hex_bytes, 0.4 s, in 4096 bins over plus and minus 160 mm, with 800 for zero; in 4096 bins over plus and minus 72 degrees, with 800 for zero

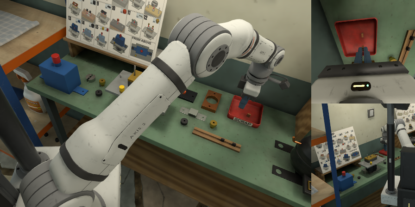R 375 594 583, 0 100 0, -42 0 -91, 5. Base. Camera 648, 5 72 69, 100 -8 0

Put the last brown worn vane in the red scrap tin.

7F8810916800800800FFF800800800
